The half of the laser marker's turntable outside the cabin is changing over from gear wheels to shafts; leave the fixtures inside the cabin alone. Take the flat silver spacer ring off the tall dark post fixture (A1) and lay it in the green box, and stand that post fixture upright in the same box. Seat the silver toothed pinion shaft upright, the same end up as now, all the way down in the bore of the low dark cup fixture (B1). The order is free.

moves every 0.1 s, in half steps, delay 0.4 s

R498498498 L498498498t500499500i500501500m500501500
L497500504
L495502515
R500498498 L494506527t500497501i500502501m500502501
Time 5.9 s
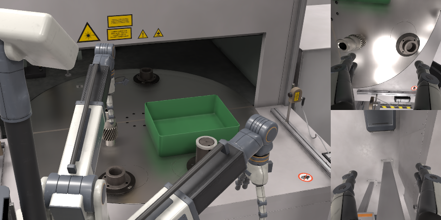C530 R564713494500600500475500597126t500425646i512574647m488574647e546660479 L447713623500600500525500403126t500575645i512426647m488426647e446660599

L495508536t500499500i500501500m500501500
L493510545t500497501i500502501m500502501
L489514555t500492503i500506502m500506502
L490516561t500498500i500501500m500501500
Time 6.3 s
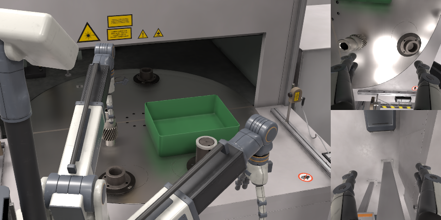C530 R564713494500600500475500597126t500425646i512574647m488574647e546660479 L447714625500600500525500403126t500574646i512427647m488427647e445661601

L492514562t500490502i500507502m500507502
L490514557t500501498i500500499m500500499
L491514553t500496501i500503501m500503501
L491512545t500489502i500509502m500509502
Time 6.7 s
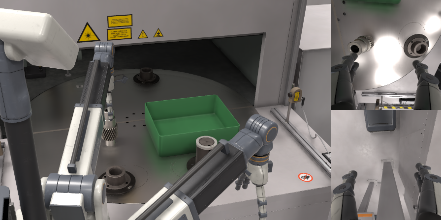C530 R564713494500600500475500597126t500425646i512574647m488574647e546660479 L445717637500600499525499403121t500569647i512431648m488431648e444663611

L492514539t500499498i500501498m500501498
L495516534i500499498m500499498
L496518528t500504497i500498497m500498497
L498516520t500499499i500502499m500502499
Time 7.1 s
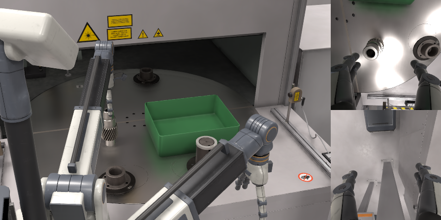C530 R564713494500600500475500597126t500425646i512574647m488574647e546660479 L443721649500600499525499403115t500566647i512433648m488433648e443665624

L499514516t500497500
L498508510i500501500m500501500
Lt500491501i500506501m500506501
Lt500499500i500503500m500503500
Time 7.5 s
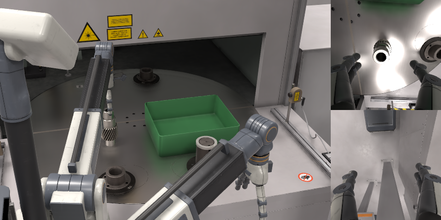C530 R564713494500600500475500597126t500425646i512574647m488574647e546660479 L442725657500600499525499403111t500564646i512436647m488436647e442669632

Lt500494501i500507501m500507501
Lt500504500i500499500m500499500
Lt500495501i500505501m500505501
L501494496t500504499i500498499m500498499
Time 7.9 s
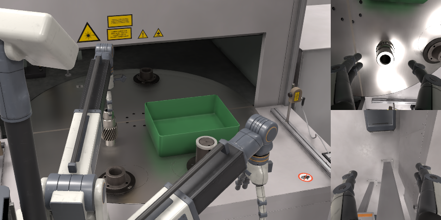C530 R564713494500600500475500597126t500425646i512574647m488574647e546660479 L442727659500600500525500403101t500558646i512440647m488440647e441671634

L501492494i500498499m500498499
hold
hold
L498496498
hold
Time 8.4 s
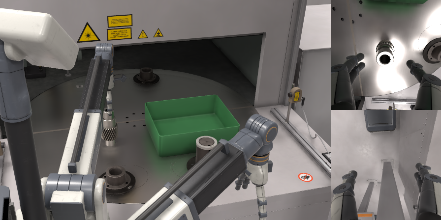C530 R564713494500600500475500597126t500425646i512574647m488574647e546660479 L442727659500600500525500403095t500556647i512444648m488444648e441671634

Lt500497500i500503500m500503500
L498504498t500494501
L498514498t500496500
L498522500t500496500i500505500m500505500
L498524500t500495499i500505500m500505500
L498524498t500492500i500505500m500505500
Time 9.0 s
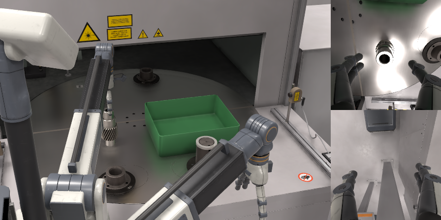C530 R564713494500600500475500597126t500425646i512574647m488574647e546660479 L442727658500600500525500403100t500559645i512442647m488442647e441670634

L498522498t500492500i500505500m500505500
L498518498t500494500i500505500m500505500
L498514498t500499500i500505500m500505500
L500508498t500501500i500505500m500505500
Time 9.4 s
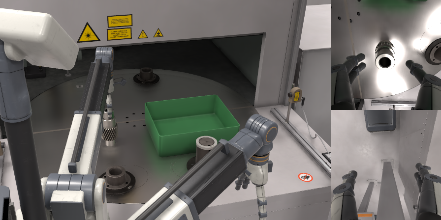C530 R564713494500600500475500597126t500425646i512574647m488574647e546660479 L442732659500600500525500403089t500553645i512447646m488447646e441674634

Lt500501500i500504500m500504500
Lt500499500
Lt500501500
Lt500499500i500503500m500503500
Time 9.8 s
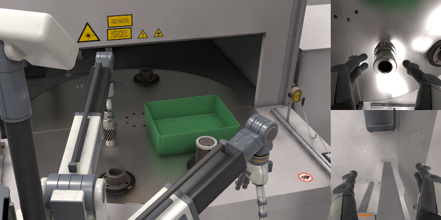C530 R564713494500600500475500597126t500425646i512574647m488574647e546660479 L442737659500600500525500403078t500547646i512452646m488452646e441679634

L500498498t500496500i500505500m500505500
Li500505500m500505500
L502498498t500496500i500505500m500505500
Lt500495500i500505500m500505500
Lt500495500i500505500m500505500
Lt500495500i500505500m500505500
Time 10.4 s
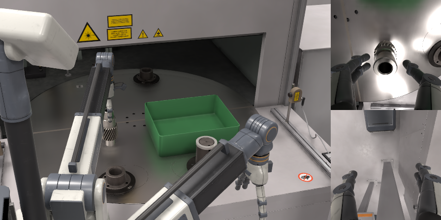C530 R564713494500600500475500597126t500425646i512574647m488574647e546660479 L442737659500600500525500403071t500546646i512458646m488458646e441679634

Lt500495500i500505500m500505500
Lt500495500i500505500m500505500
Lt500495500i500505500m500505500
Lt500495500i500505500m500505500
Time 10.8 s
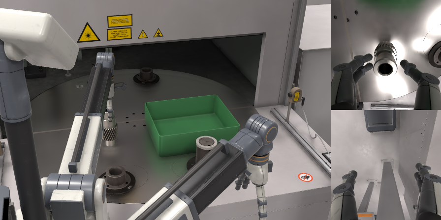C530 R564713494500600500475500597126t500425646i512574647m488574647e546660479 L442737659500600500525500403060t500541646i512463646m488463646e441679634

Lt500495500i500505500m500505500
Lt500495500i500505500m500505500
Lt500495500i500505500m500505500
Lt500495500i500505500m500499500
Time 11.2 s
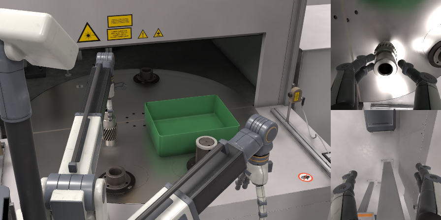C530 R564713494500600500475500597126t500425646i512574647m488574647e546660479 L442737659500600500525500403049t500535646i512469647m488469647e441679634

Lt500496499i500503499m500503499
Lt500485496i500511497m500512497
Lt500475491i500519494m500521494
Lt500480493i500516495m500517495
Lt500479493i500517495m500518495
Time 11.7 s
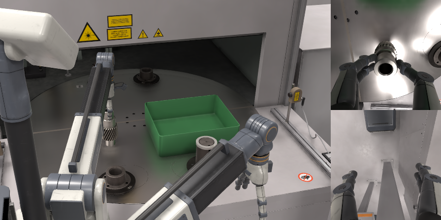C530 R564713494500600500475500597126t500425646i512574647m488574647e546660479 L442737659500600500525500403040t500530646i512473647m488471647e441679634

Lt500476491i500519494m500520494
hold
Lt500474490i500520493m500522493
Lt500471488i500523492m500524492
L498492498
L498486498
L497478495
L497472495
L499466496
L499462496
L499464496
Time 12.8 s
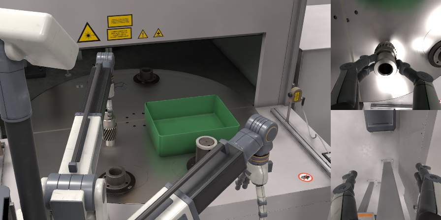C530 R564713494500600500475500597126t500425646i512574647m488574647e546660479 L442737659500600500525500403037t500528645i512475646m488473646e441679634

L499454496
L499460496
hold
hold
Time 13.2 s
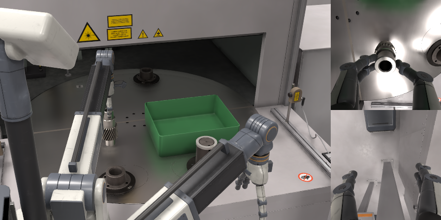C530 R564713494500600500475500597126t500425646i512574647m488574647e546660478 L442734659500600500525500403037t500527645i512474647m488473647e441677634

L500516500t500492498i500511497m500511497
L500516500t500515511i500490507m500490507
Lt500513511i500492507m500493507
Lt500509508i500494506m500494506
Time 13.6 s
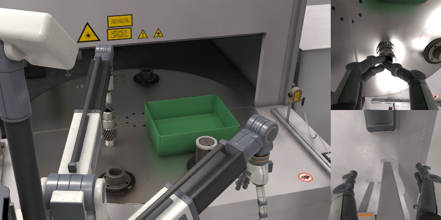C530 R564713494500600500475500597126t500425646i512574647m488574647e546660478 L442728659500600500525500403000t500502635i512493640m488493640e441672634

L498504498t500501504i500497504m500498504
L498498498501500496500t500499502i500500502m500500502
L498490498502500492500t500508502i500492502m500492502
L498482498502500488500t500514501i500488502m500487502
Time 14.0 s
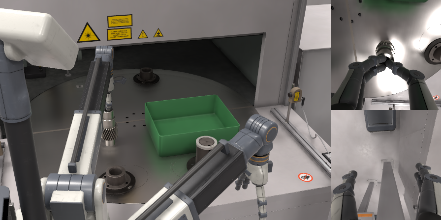C530 R564713494500600500475500597126t500425646i512574647m488574647e546660479 L442729659500600500525500403000t500509643i512492644m488492644e441673634

L498476498503498484500t500506501i500496501m500495501
L496480497506496481500t500508500i500492500m500492500
L496488497507496477500t500502500i500498500m500498500
L495494497508494473500t500511500i500489500m500489500
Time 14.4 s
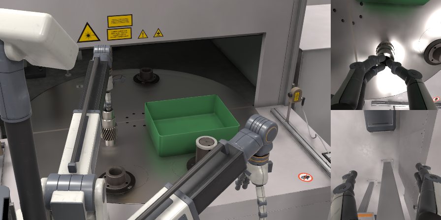C530 R564713494500600500475500597126t500425646i512574647m488574647e546660479 L442728659504600501525500403005t500511645i512489646m488490646e440672634

L497496495508494473500t500502500i500498500m500498500
L497500495509492473500t500509500i500491500m500491500
L499502496510492471500t500514500i500485500m500485500
L496502497510492471500t500522500i500477500m500477500
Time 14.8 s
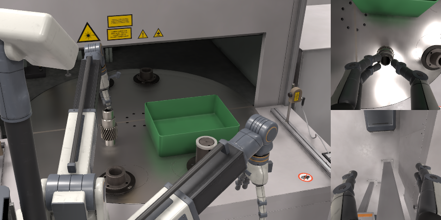C530 R564713494500600500475500597126t500425646i512574647m488574647e546660479 L442725659519598505528500404021t500520646i512482647m488482647e433670631

L498504498509492473500t500526499i500473499m500473499
L498506498509490473500t500525499i500472499m500472499
L498506498511490474500t500529499i500476500m500471499
L499506496511490474500t500523500i500477500m500477500
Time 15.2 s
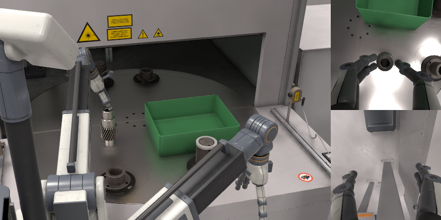C530 R564713494500600500475500597126t500425646i512574647m488574647e546660479 L442726659536593512532500405039t500529646i512473647m488473647e423674627

L501506496511490474500
L499506496511492474500i500492499m500494500
L499506496513492474500t500502500
L498504498513490474500
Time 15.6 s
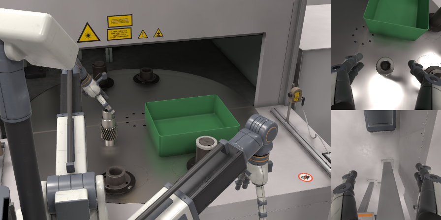C530 R564713494500600500475500597126t500425646i512574647m488574647e546660479 L442727659554581523540500408111t500565646i512438647m488436647e414680621

L501506496513490474500
L503506496513492476500
L503508496515492477500
L500508498515490475500
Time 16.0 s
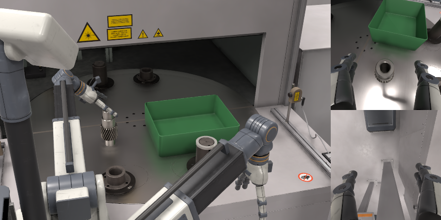C530 R564713494500600500475500597126t500425646i512574647m488574647e546660479 L442729659565569533545500411126t500575646i512427647m488426647e408689615

L500508498515490475500
L500514498515492477500
L502520498517492477500
L504530501517492477500
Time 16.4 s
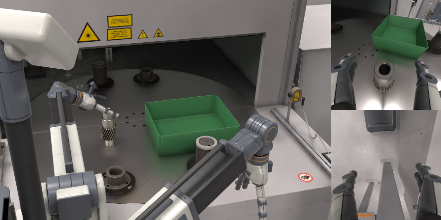C530 R564713494500600500475500597126t500425646i512574647m488574647e546660479 L443731660574550545552500414126t500575646i512426646m488426647e405699609

L504538499517492477500
L504542499517492477500
L506540501515494478500
L506540501514494482500
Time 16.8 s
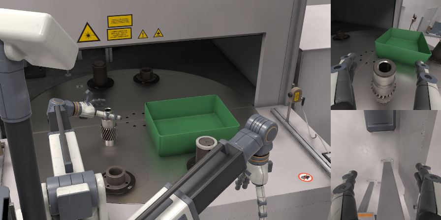C530 R564713494500600500475500597126t500425646i512574647m488574647e546660479 L443734660578530555557500418126t500575646i512426646m488426647e403711603

L506538501513494484500
L508538502511496488500
L509540504506498491500
L509536504
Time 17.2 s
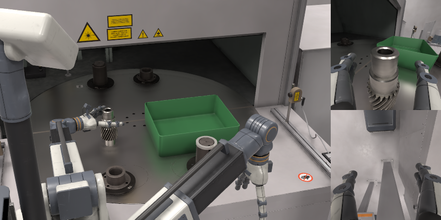C530 R564713494500600500475500597126t500425646i512574647m488574647e546660479 L445743661579511561561500421126t500575646i512426646m488426647e403728600

L507528506
L505522505
L505516503
L504508501
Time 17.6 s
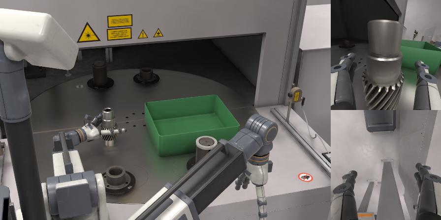C530 R564713494500600500475500597126t500425646i512574647m488574647e546660479 L446752662577500563563500423126t500575646i512426646m488426647e405742600

hold
hold
L502498502t500496500i500504500m500504500
L503498505t500488500i500512500m500512500
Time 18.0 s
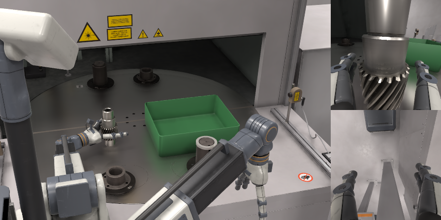C530 R564713494500600500475500597126t500425646i512574647m488574647e546660479 L447757663577500563563500423126t500575646i512426646m488426647e406747602

L505498507i500512500
L505498505t500490499i500511500m500510499
L504498503t500493499i500511499m500510499
Lt500494500i500512500m500511500
L500496498t500501500i500505500m500505500
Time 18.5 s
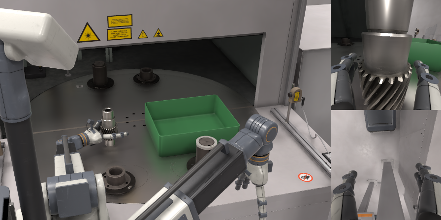C530 R564713494500600500475500597126t500425646i512574647m488574647e546660479 L448758664577500563563500423123t500571646i512431647m488431647e407748603

Lt500501500i500506500m500505500
Lt500499500i500505500m500505500
Lt500495500
Lt500494500i500505500m500505500
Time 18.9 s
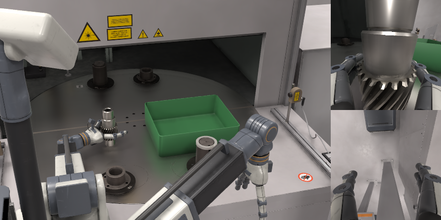C530 R564713494500600500475500597126t500425646i512574647m488574647e546660479 L449758665577500563563500423100t500560646i512444646m488443647e407748604

Lt500493500i500505500m500505500
Li500505500m500505500
Lt500495500i500505500m500505500
Lt500496500i500505500m500505500
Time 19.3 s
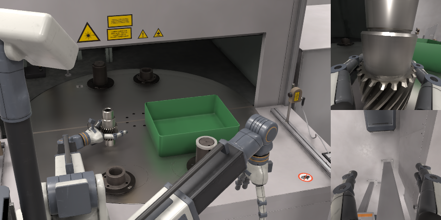C530 R564713494500600500475500597126t500425646i512574647m488574647e546660479 L449758665577500563563500423089t500558646i512452646m488451647e407748604

Lt500495500i500505500m500505500
Lt500495500i500505500m500505500
Lt500495500i500505500m500505500
Lt500496500i500505500m500505500
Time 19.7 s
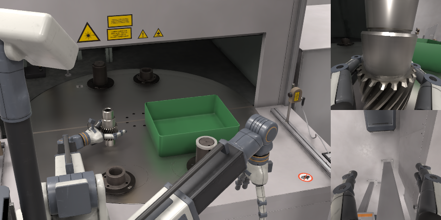C530 R564713494500600500475500597126t500425646i512574647m488574647e546660479 L449758665577500563563500423077t500551646i512458646m488456647e407748604

Lt500496500i500505500m500505500
Lt500496500i500505500m500505500
Lt500495500i500505500m500505500
Lt500495500i500505500m500505500
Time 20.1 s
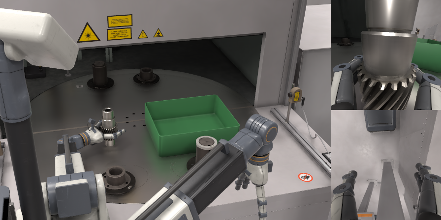C530 R564713494500600500475500597126t500425646i512574647m488574647e546660479 L449758665577500563563500423066t500546646i512463646m488462647e407748604

Lt500495500i500505500m500505500
Lt500495500i500505500m500505500
Lt500495500i500505500m500505500
Lt500495500i500505500m500505500
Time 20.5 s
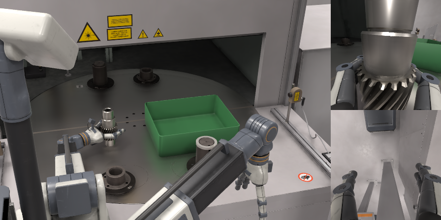C530 R564713494500600500475500597126t500425646i512574647m488574647e546660479 L449758665577500563563500423056t500541646i512469647m488467647e407748604

Lt500495500i500505500m500505500
Lt500495500i500505500m500505500
Lt500494500i500505500m500505500
Lt500494500i500505500m500505500
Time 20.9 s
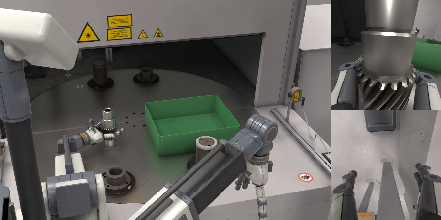C530 R564713494500600500475500597126t500425646i512574647m488574647e546660479 L449758665577500563563500423045t500535646i512474647m488472647e407748604

Lt500500499i500499500m500505500
Lt500498500i500501500m500501500
Lt500487496i500509497m500507497
Lt500476492i500518494m500515495
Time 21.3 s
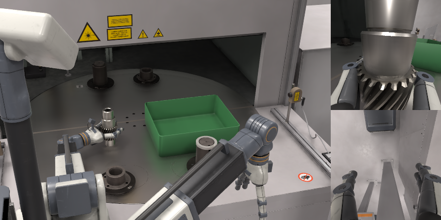C530 R564713494500600500475500597126t500425646i512574647m488574647e546660479 L449758665577500563563500423034t500530646i512479647m488478647e407748604

Lt500470488i500522491m500520492
hold
Lt500475490i500517494
L497492495i500515496m500514496
L497486495
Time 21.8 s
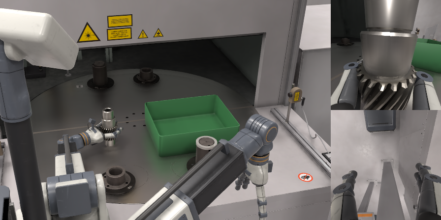C530 R564713494500600500475500597126t500425646i512574647m488574647e546660479 L449758665577500563563500423026t500526645i512483645m488482645e408748604

L497482495
L497476495
L497470495502500500500
L499468496
L500468498
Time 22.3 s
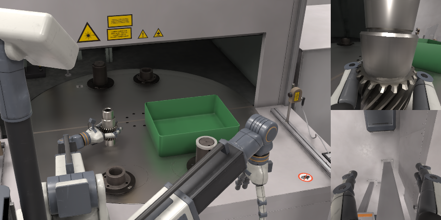C530 R564713494500600500475500597126t500425646i512574647m488574647e546660479 L449758666577500563563499423021t500523643i512485644m488485643e408748604

L500470498
L499474496
L499470496
hold
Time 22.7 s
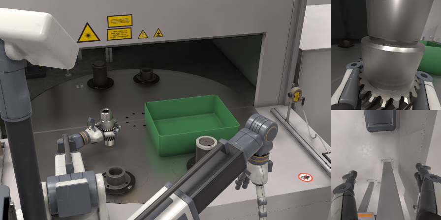C530 R564713494500600500475500597126t500425646i512574647m488574647e546660478 L449756665577498564564500423016t500522643i512490643m488488643e408747603

L501480496494500507500
hold
L499486496492500509500
hold
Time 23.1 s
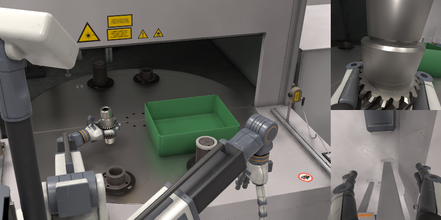C530 R564713494500600500475500597126t500425646i512574647m488574647e546660478 L449753666577497563564500423016t500522643i512490643m488488643e408746603

hold
L499486496494500507500
hold
L501486496494500507500
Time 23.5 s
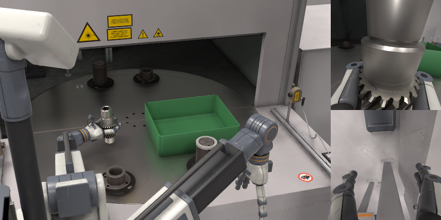C530 R564713494500600500475500597126t500425646i512574647m488574647e546660478 L449753666577499564564500423016t500522643i512490643m488488643e408744603

hold
hold
hold
hold
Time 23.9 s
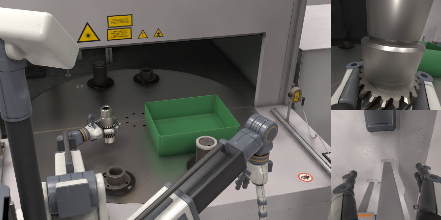C530 R564713494500600500475500597126t500425646i512574647m488574647e546660478 L449753666577499564564500423016t500522643i512490643m488488643e408744603

L499486496494500507500
hold
hold
hold
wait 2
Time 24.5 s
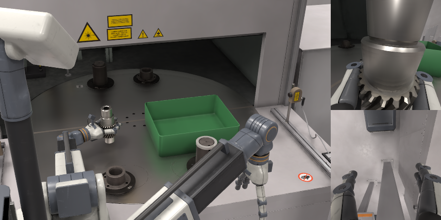C530 R564713494500600500475500597126t500425646i512574647m488574647e546660478 L449753666577500564564500423016t500522643i512490643m488488643e408743603

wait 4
L500482492493502505500
L500480488
L502478482493502507500
L504478478492504509500
L505474476
L506472473493506507500
L507470467493508507500
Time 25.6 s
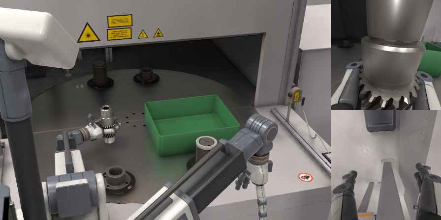C530 R564713494500600500475500597126t500425646i512574647m488574647e546660478 L449752664578500563563499422016t500522643i512490643m488488643e408743603

L505468464493506507500
L506466460491508506500
L509466457491510506500
L509468455492510509500
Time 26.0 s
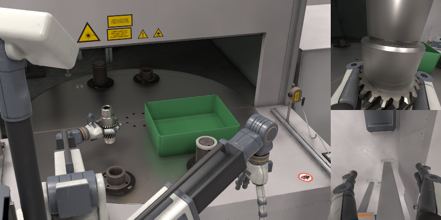C530 R564713494500600500475500597126t500425646i512574647m488574647e546660478 L450750660580503560560498420016t500522643i512490643m488488643e408740600

L511468453494510507500
L510468453494512507500
L510470453494512507500
L508472453494512507500
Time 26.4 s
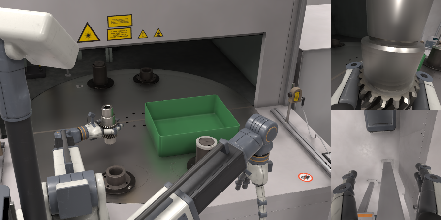C530 R564713494500600500475500597126t500425646i512574647m488574647e546660478 L452745652583504555555496417016t500522643i512490643m488488643e408735595

L508474451495512505500
L508474453497514505500
L508474453496514507500
L506474452496512507500
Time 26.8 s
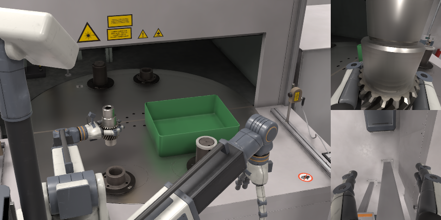C530 R564713494500600500475500597126t500425646i512574647m488574647e546660478 L455742642587506549549496413016t500522643i512490643m488488643e408731589

L504472448496512507500
L506472448497514505500
L508474451497514505500
L510478453496514507500
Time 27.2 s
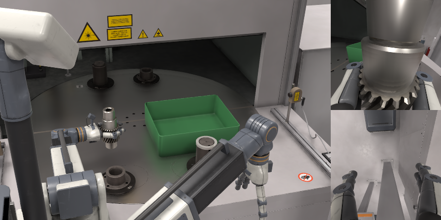C530 R564713494500600500475500597126t500425646i512574647m488574647e546660478 L457739632591506540540495409016t500522643i512490643m488488643e408729584

L510478453496514507500
L510480449496512507500
L511482447496512507500
L510484449498514508500
